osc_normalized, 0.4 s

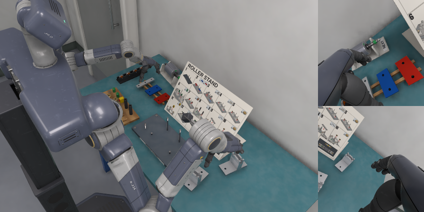R 381 -426 343, 0 0 -100, 100 0 0, 96, tips 15 -12 123, 21 106 124, 4 106 125, -13 107 122, -28 104 102. L 569 240 156, -1 0 -100, -100 -1 1, 96, tips 15 12 123, 23 -106 124, 6 -106 125, -9 -40 67, -21 -39 60. Base. Camera -109 -733 1130, 42 56 -71, 79 -61 0

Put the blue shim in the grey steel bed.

[-0.086, -0.480, 0.122, 0.000, 0.000, 0.000, -1.00, 0.000, 0.000, 0.000, 0.000, 0.000, 0.000, 0.000, 0.000, 0.000, 0.000, 0.000, 0.000, 0.000, 0.000, 0.000, 0.181, 0.087, -0.406, 0.012, 0.003, 0.014, -1.00, 0.000, 0.000, 0.000, 0.000, 0.000, 0.000, 0.000, 0.000, 0.000, 0.000, 0.000, 0.000, 0.000, 0.000, 0.000, 0.000, 0.000, 0.000]
